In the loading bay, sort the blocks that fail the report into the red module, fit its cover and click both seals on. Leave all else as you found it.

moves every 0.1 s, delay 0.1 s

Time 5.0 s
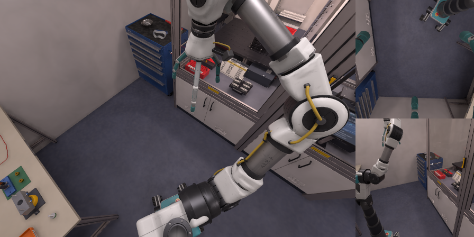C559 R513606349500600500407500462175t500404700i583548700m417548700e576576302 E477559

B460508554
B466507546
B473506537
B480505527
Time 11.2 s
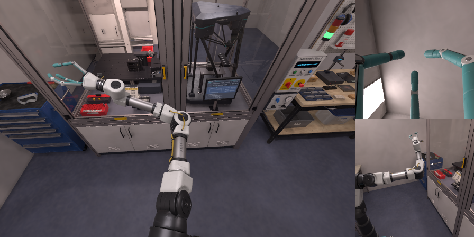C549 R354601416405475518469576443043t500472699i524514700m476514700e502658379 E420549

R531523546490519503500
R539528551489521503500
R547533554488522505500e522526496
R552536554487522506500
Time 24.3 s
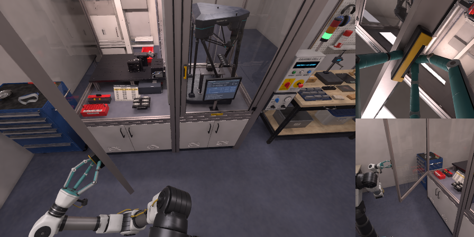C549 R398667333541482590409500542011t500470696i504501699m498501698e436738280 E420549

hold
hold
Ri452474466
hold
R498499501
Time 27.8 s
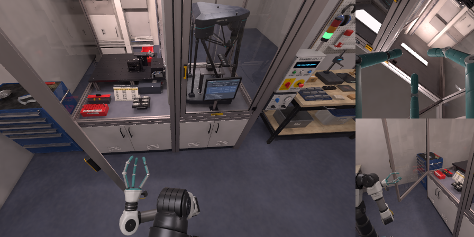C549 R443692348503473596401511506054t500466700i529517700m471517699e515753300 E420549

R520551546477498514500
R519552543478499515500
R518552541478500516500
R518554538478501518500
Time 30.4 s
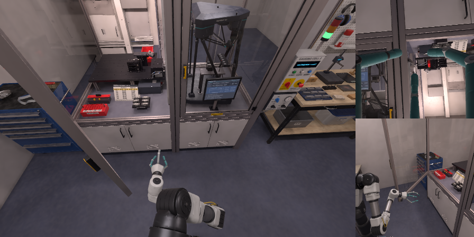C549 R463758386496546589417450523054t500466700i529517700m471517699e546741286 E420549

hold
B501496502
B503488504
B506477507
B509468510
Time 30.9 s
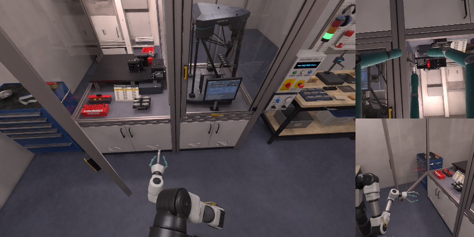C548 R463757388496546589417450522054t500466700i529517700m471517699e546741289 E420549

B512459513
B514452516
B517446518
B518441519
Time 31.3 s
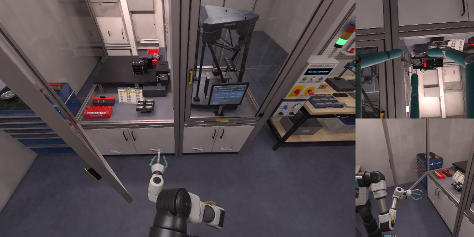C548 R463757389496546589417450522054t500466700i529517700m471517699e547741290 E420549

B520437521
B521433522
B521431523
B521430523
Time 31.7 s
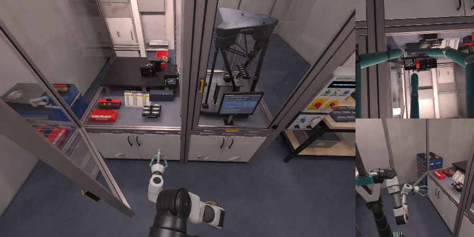C549 R463758388496546589417450523054t500466700i529517700m471517699e546741293 E420549

B521431522
B521433522
B520436521
B518440520
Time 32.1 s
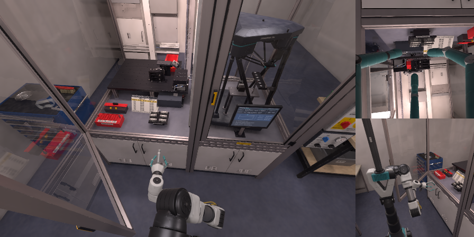C549 R463758386496546589417450523054t500466700i529517700m471517699e545741290 E420549

B516446517
B514453515
B512460513
B509468511
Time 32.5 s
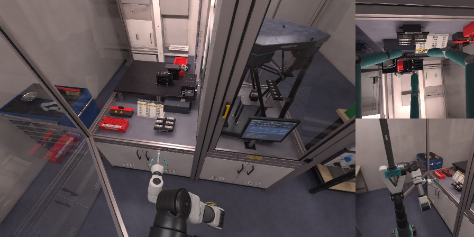C549 R462758385496546589417450523054t500466700i529517700m471517699e546741284 E420549

B507478508
B504487504
B502494501
B503495501
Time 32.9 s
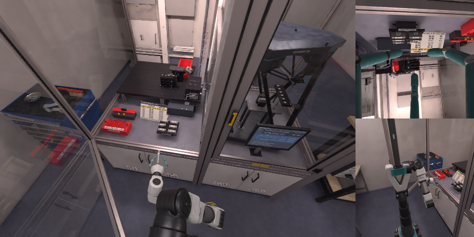C549 R462758383496546589417450523054t500466700i529517700m471517699e546741282 E420549

B508490503
B513482505
B518474507
B523468509
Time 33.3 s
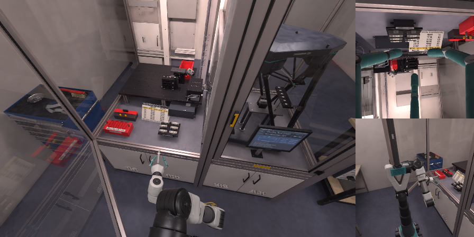C548 R463757388496545589417449522054t500466700i529517700m471517699e546741289 E420549

B527463511
B531459513
B535455514
B538451515
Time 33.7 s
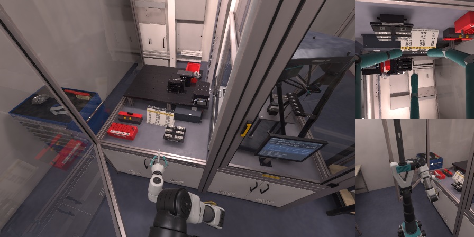C549 R463758388496546589417450523054t500466700i529517700m471517699e544741292 E420549

B541447516
B543444517
B544441517
B544440518
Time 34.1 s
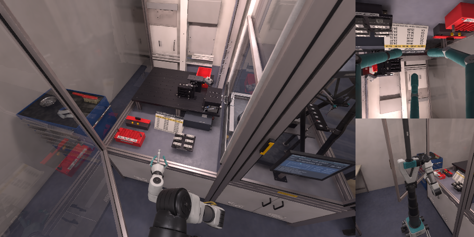C549 R463758388496546589417450523054t500466700i529517700m471517699e546741288 E420549

B545440518
B545441518
B544442517
R499498497 B543444517
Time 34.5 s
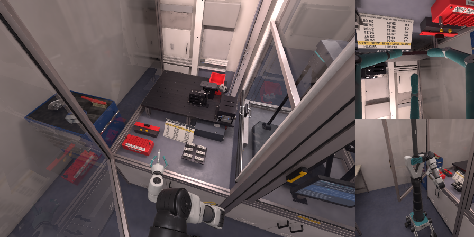C549 R463758386496546589417450523054t500466700i529517700m471517699e544741290 E420549

B541446516
B538450515
B535454514
B531458513
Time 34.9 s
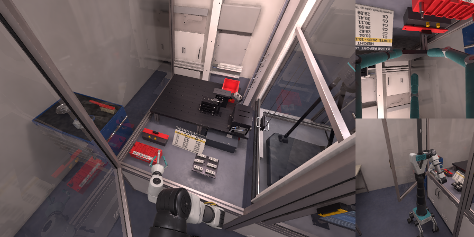C549 R463758385496546589417450523054t500466700i529517700m471517699e546741285 E420549

B527463511
B523469509
B519476507
B513482506
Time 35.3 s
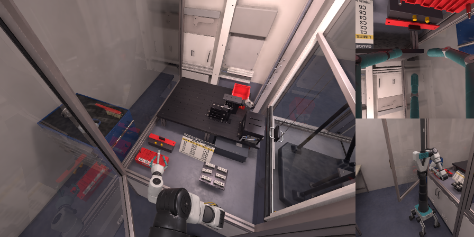C549 R463758385496546589417450523054t500466700i529517700m471517699e546741284 E420549

B508489504
hold
hold
hold
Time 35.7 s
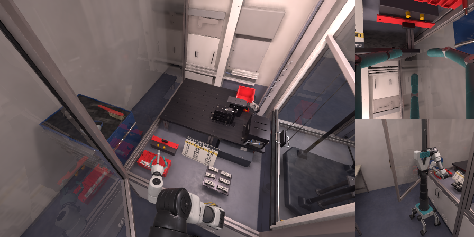C549 R462758384496546589417450523054t500466700i529517700m471517699e546741283 E420549

R506501500499501501500t500505500i495498500m504498500
R513506504497502501500
R525511508494504502500t500501500i499500500m501500500
R536516510491505503500t500508498i490494498m510494498
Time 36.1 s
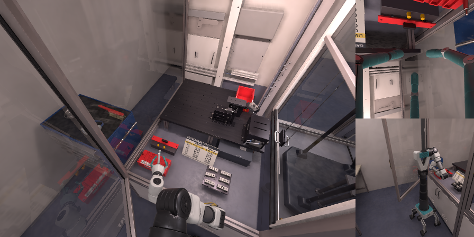C549 R464758386497547588417449524047t500471700i525515700m474515699e547740285 E420549

R548520511488508505500t500501500i499499500m502499500e524482492
R557523511486510506500t500506499i493496499m507496499e528478491
R562523509485512506500t500497501i504502501m496502501e527477491
R563522508485512506500e525477492
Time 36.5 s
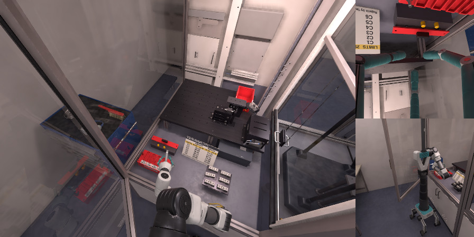C549 R481766390502559581423449538034t500476699i520512699m480512699e556733282 E420549

R563519505485513506500e523478493
R562518503485514506500e521479494
R561515499485515506500e511488489
R560513496485516506500e503495486
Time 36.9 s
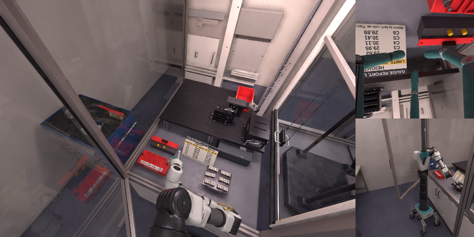C549 R499773391507570571432451555043t500472700i524514700m476514699e562727279 E420549

R560510492484518506500e500499486
R559508487484519506500e493505486
R558506482484522507500e494504488
R557504476484524507500e497501490
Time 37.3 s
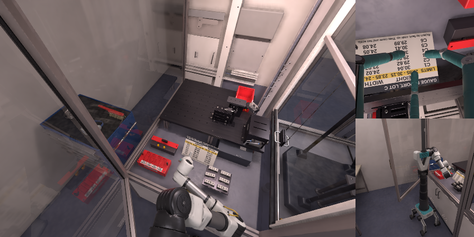C549 R520778388513582555448458574043t500472700i524514700m476514699e563726274 E420549

R555502469484526508500
R552500464484528509500
R548501458484530511500
R544503455484532512500
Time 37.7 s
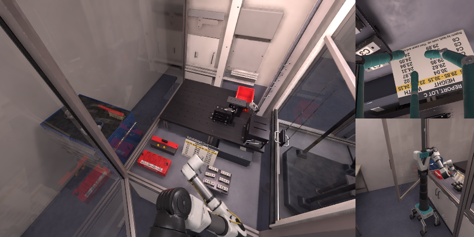C549 R541781376517593533479471593043t500472700i524514700m476514699e562725267 E420549

R540508453485533513500
R535513455485533514500
R529517461487529513500
R522518469489525512500e500498493
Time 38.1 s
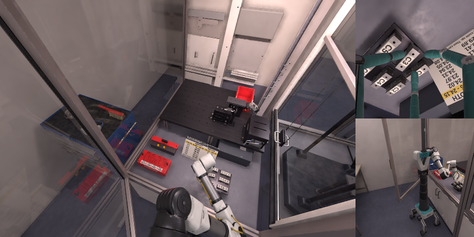C549 R552784362512598513513485598043t500472700i524514700m476514699e561724262 E420549

R515516478492518509500e503496496
R510512485494512506500
R505507492497507503500
hold
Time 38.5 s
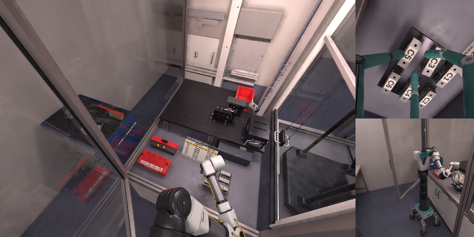C549 R558790352501600501538499592043t500472700i524514700m476514699e560724260 E420549

hold
R499499499500500500500
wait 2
R500504499
R500511500
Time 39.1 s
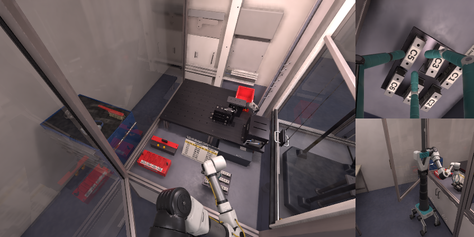C549 R558790352500600500540500592043t500472700i524514700m476514699e560724260 E420549

R499518500
R499521501
R499521500
R500518500
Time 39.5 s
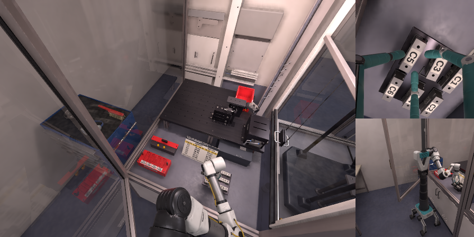C549 R558795352500600500540500592043t500472700i524514700m476514699e559725260 E420549

R499512499
hold
R499501500
hold
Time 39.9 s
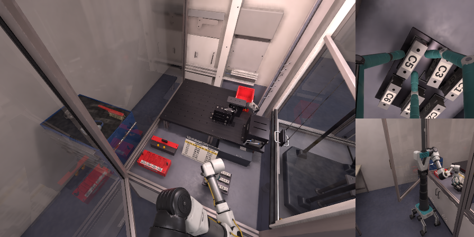C549 R559800352500600500540500592043t500472700i524514700m476514699e558726260 E420549

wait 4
R499499500
hold
hold
Rt500506500i495497500m505498500
Rt500511500i490494500m510495500
Rt500507500i495497500m506497500
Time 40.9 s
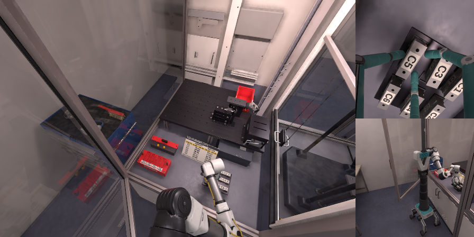C549 R559800353500600500540500592040t500474700i523513700m477513699e558726260 E420549

R499498500t500508497i491495496m509495496
Rt500522490i475485487m525485487
Rt500536483i460476476m539476477
Ri466477479
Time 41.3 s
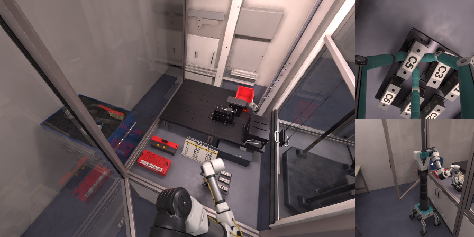C549 R559800353500600500540500592019t500479698i509509696m490509696e558726260 E420549

Rt500540483i470474481m529475481
Rt500539484i468474479m532475479
hold
hold
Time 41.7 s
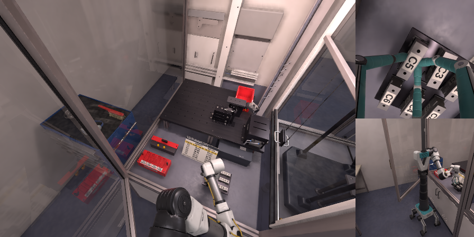C549 R558801353500600500540500592014t500480697i503509695m496509694e558726260 E420549

R499488500
R498477501
R495459502501499500500
R488448504501497500500m532474479
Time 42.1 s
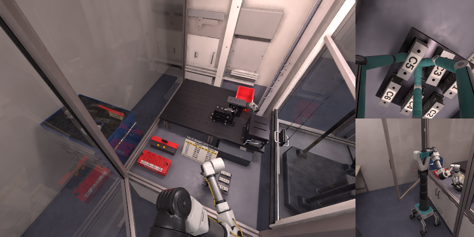C549 R558797353500600500540500592014t500481697i503510695m496510694e558726260 E420549

R471449511501490501500
R452459519501484501500
R434476527501478502500i468474478
R425488530501475502500
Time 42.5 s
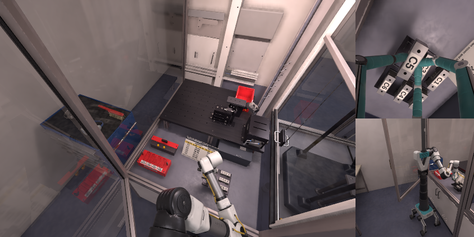C549 R548783357499600501529499596014t500481697i503510695m496510694e562723264 E420549

R421495532502473502500
R420497532502473502500
R420498532502473502500
R420497532502473502500
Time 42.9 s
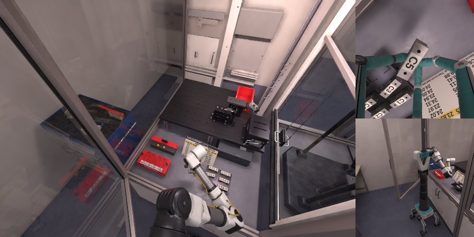C549 R523781368497600502500497600014t500481697i503510695m496510694e562727280 E420549

R420497533502472502500e485505570
R420497533502473503500e488494575
R420498533502473503500e484491576
R420498532502473503500
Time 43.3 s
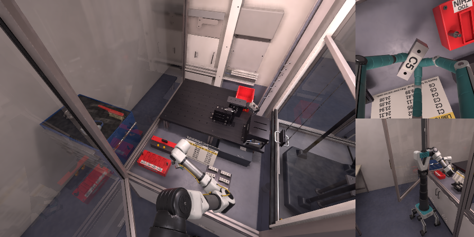C549 R494781380493600503466495594014t500481697i503510695m496510695e557728308 E420549

R420498532503473503500
R420497532503473503500
R420497532503473503500
R421496533503473502500
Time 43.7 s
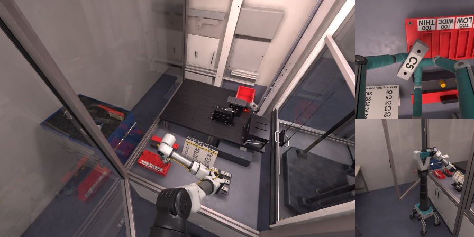C549 R472782389490599503442492581014t500481697i503510695m496510695e549727325 E420549

R421496533503473502500
R421497533502473503500
R424500532502474503500
R430506529502476503500
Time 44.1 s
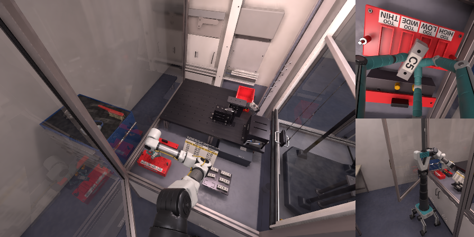C549 R446782400488599501420489559014t500481697i503510695m496510695e533722345 E420549

R446517523502481502500
R464527515502487502500
R481531507
R493529501
